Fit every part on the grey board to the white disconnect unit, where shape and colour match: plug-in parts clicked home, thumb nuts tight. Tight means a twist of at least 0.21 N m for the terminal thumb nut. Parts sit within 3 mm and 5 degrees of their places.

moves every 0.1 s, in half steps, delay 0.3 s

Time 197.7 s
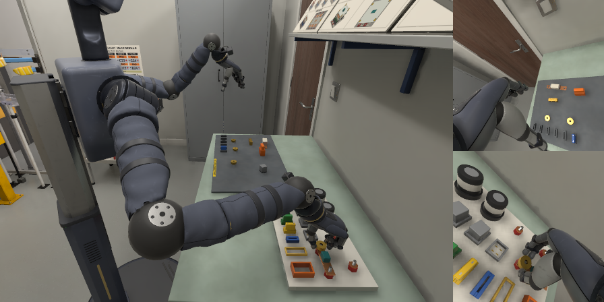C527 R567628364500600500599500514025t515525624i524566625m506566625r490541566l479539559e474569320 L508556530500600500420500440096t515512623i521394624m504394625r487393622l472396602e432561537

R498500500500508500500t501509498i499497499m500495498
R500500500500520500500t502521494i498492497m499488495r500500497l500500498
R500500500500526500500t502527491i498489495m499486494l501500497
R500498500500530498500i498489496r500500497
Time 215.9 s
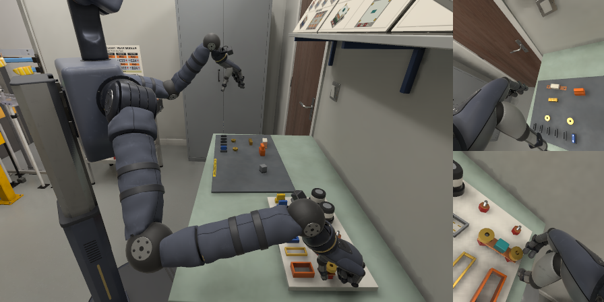C527 R568627341500600500600500500028t515525624i524568625m507568625r490540566l479539560e464594332 L508556530500600500420500440096t515512623i521394624m504394625r487393622l472396602e432561537

R502498542t507500501i500501500
R487498525t510505500 L497500505
R465500501t508509499
R471502475
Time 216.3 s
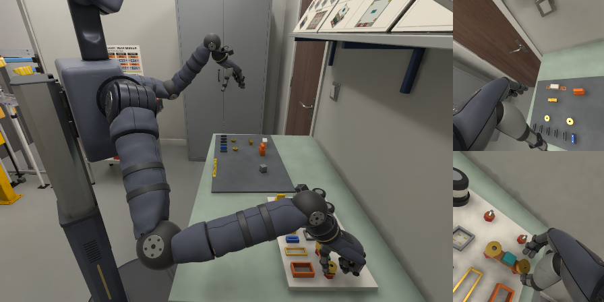C527 R569627348500600500600500500034t508519625i524568626m507568625r490540566l479539560e468594334 L508556530500600500420500441096t515512623i521394624m504394625r487393622l472396602e432561537

R488500460t499501500 L499498496
R487500454
R486500458t498499500
R522500479i499494499
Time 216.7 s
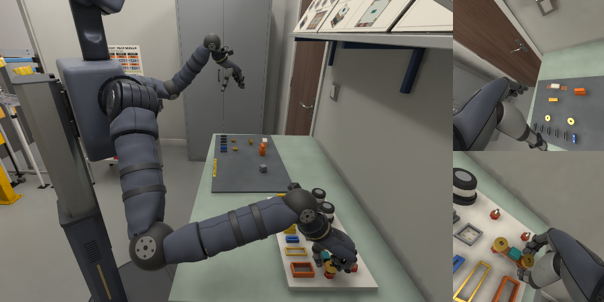C527 R565627347500600500600500500029t518526624i524569626m507571626r490540566l479539560e464596334 L508557531500600500420500440096t515512623i521394624m504394625r487393622l472396602e431561537

R558500505t499499500i499494499
R538498529i500499500
R496500544 L502502502
R491500547t501500500
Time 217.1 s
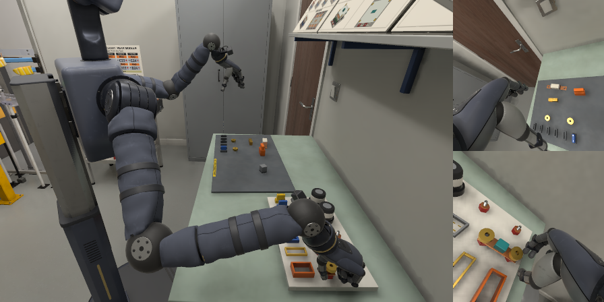C527 R568627341500600500600500500028t516525624i524569625m507568625r490540566l479539560e464594332 L508556530500600500420500440096t515512623i521394624m504394625r487393622l472396602e432561537

R500498541t507501501
R486498523t509505500
R467500500t508509499
R473502477t503506499
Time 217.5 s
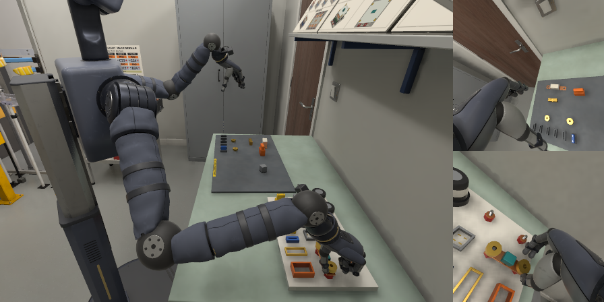C527 R569627348500600500600500500034t509519625i524568625m507568625r490540566l479539560e468594334 L508556530500600500420500441096t515512623i521394624m504394625r487393622l472396602e432561537

R486500460t499501500
R485500454
R486500458
R522502479t499499500i499494499
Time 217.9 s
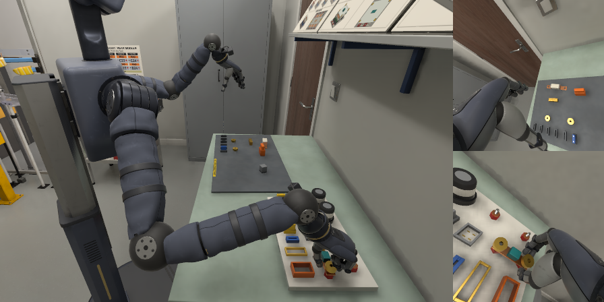C527 R565627347500600500600500500028t517527624i524569626m507571626r490540566l479539560e464596334 L508557531500600500420500440096t515512623i521394624m504394625r487393622l472396602e432561537

R558500505i499494499
R538498529i500499500e537488503
R496500544
R490500545i500501500
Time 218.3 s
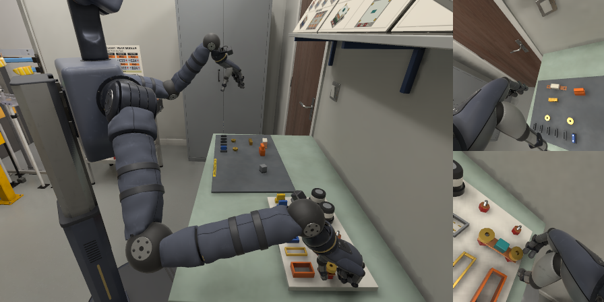C527 R568627341500600500600500500028t515525624i524569626m507568625r490540566l479539560e464594332 L507556530500600500420500440096t515512623i521394624m504394625r487393622l472396602e432561537

R500498541t507501501
R487498525t510505500
R466500503t509509499 L503504505
R471502477t504506499 L502502502
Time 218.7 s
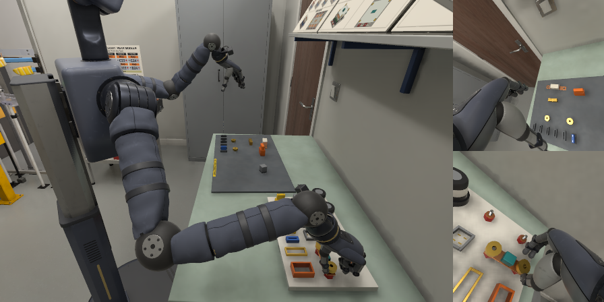C527 R569627348500600500600500500034t508519625i524568625m507568625r490540566l479539560e468593333 L508556530500600500420500441096t515512623i521394624m504394625r487393622l472396602e432561537

R488500460t499501500
R487500454t497499500
R485500456
R520502480i499494499
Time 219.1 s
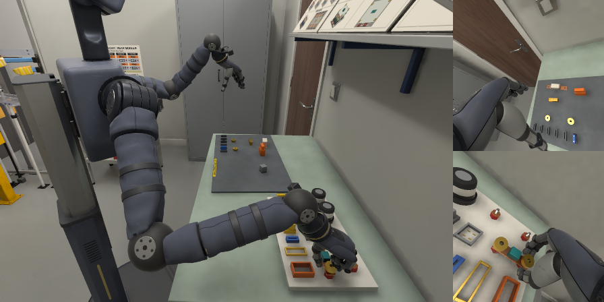C527 R565627347501600500600499500028t518527624i524569626m507571626r490540566l479539560e464595333 L508557531500600500420500440096t515512623i521394624m504394625r487393622l472396602e431561537

R556500505i500495499
R538498529i500499500
R496500542
R476500531
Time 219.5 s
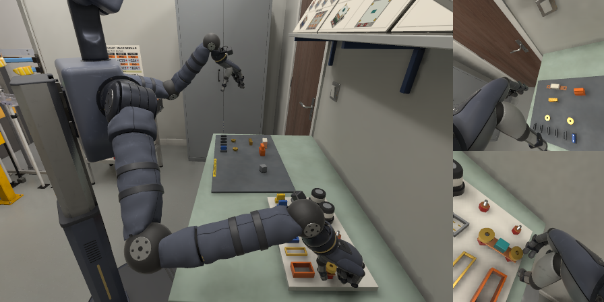C527 R567627341500600500600500500028t515525624i524568625m507568625r490540566l479539560e464593331 L507556530500600500420500440096t515512623i521394624m504394625r487393622l472396602e432561537

R477498519t507500501
R487498509t507502501
R497500505t502501500
R502502500
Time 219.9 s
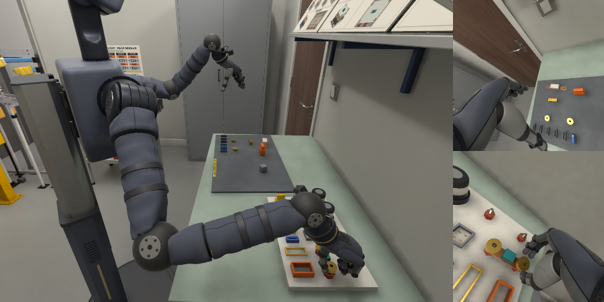C527 R568627346500600500600500500030t512523624i524568625m507568625r490540566l479539560e467594333 L508556530500600500420500441096t515512623i521394624m504394625r487393622l472396602e432561537

Rt499500500
Rt499500500
R504498497
R514500499 L500500500
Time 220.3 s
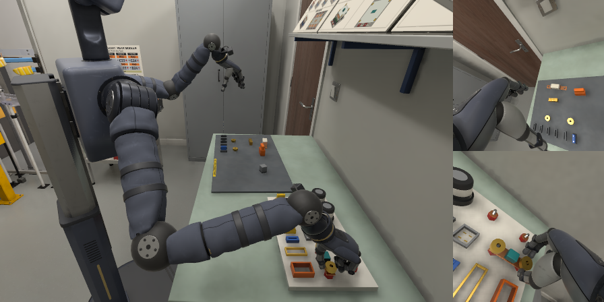C527 R567627348500600500600500500028t516525624i524568625m507568625r490540566l479539560e466594333 L508557531500600500420500440096t515512623i521394624m504394625r487393622l472396602e432561537

R521502514
R517500525
R491500514t501508499
R464500495t501510499
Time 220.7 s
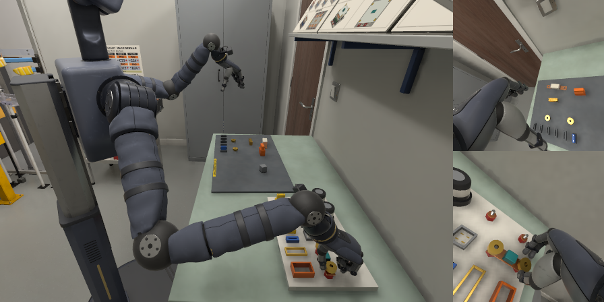C527 R569627348500600500600500500033t515520625i524568625m507568625r490540566l479539560e467594333 L508556530500600500420500440096t515512623i521394624m504394625r487393622l472396602e432561537

R469500476t501508499
R487498464t500501500
R488500458t500498500
R488502458
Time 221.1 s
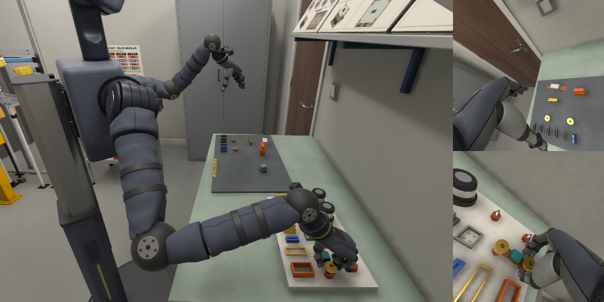C527 R565627348500600500600500500027t515527624i524568625m507571626r490540566l479539560e464595333 L508557531500600500420500440096t515512623i521394624m504394625r487393622l472396602e432561537

R522504479i499494499
R556500505i499495499
R536498530i500499500
R496500544i500501500
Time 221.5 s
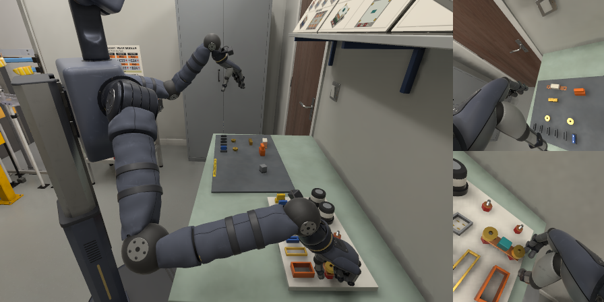C527 R566628340500600500600500500028t515525624i524569626m507568625r490540566l479539560e464593331 L508556530500600500420500440096t515512623i521394624m504394625r487393622l472396602e432561537

R492500544
R502498540t508501501
R487498525t510505500 L499500504
R466500503t509509499
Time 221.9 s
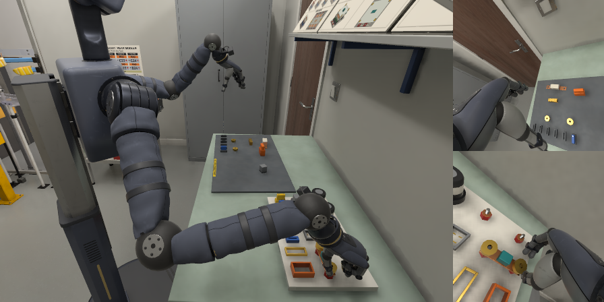C527 R570628347500600500600500500033t507520624i524568625m507568625r490540566l479539560e468593333 L508556530500600500420500441096t515512623i521394624m504394625r487393622l472396602e432561537

R471502477t504506499
R488500460t499501500 L497498496
R487500454
R486500458t497499500
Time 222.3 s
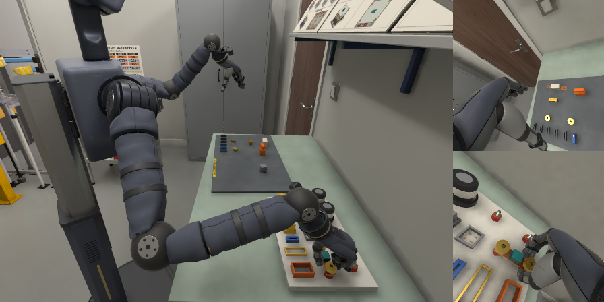C527 R566628349500600500600500500029t517525624i524569625m507570626r490540566l479539560e465595333 L508557531500600500420500440096t515512623i521394624m504394625r487393622l472396602e432561537

R521502482i499495499 L500500500
R558500505i500495499
R538498529i500499500
R498500543e500502502
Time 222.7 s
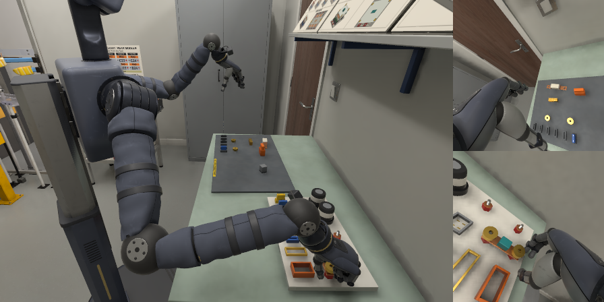C527 R564628340500600500600500500029t515525624i524570626m507568625r490540566l479539560e462594331 L508556530500600500420500440096t515512623i521394624m504394625r487393622l472396602e432561537

R490500545
R500498543t508501501
R487496525t511505501
R466498503t510509500 L503504505
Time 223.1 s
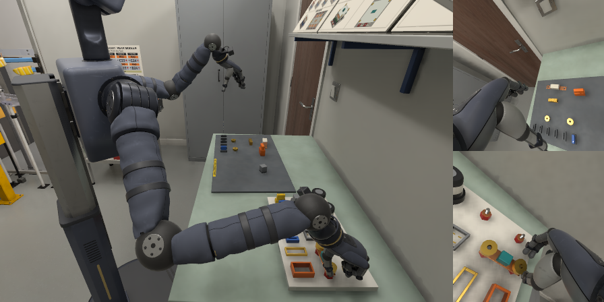C527 R570628346500600499600500500030t507523624i524568625m507568625r490540566l479539560e468592332 L508557530500600500420500441096t515512623i521394624m504394625r487393622l472396602e432561537

R471502477
R486500460t499501500 L499498496
R487500454t497499500
R488500458
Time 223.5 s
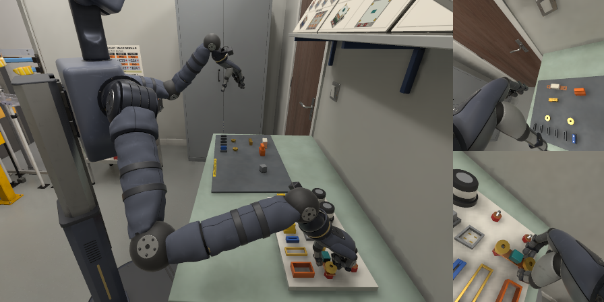C527 R566628349500600500600500500028t518525625i524568625m507570626r490540566l479539560e465594332 L508557531500600500420500440096t515512623i521394624m504394625r487393622l472396602e432561537

R522502477i499494499
R556500503i499495499
R536498530i500499500 L500500502
R499500545
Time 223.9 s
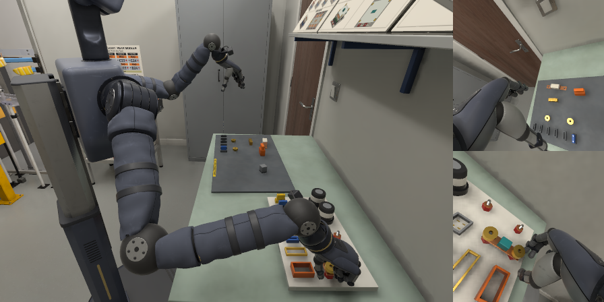C527 R564628340500600500600500500029t515525625i524570626m507568625r490540566l479539560e462593330 L508556530500600500420500440096t515512623i521394624m504394625r487393622l472396602e432561537

R493500546i500501500
R500498543t507501500
R487498525t510505500
R467500500t509509499 L503504505
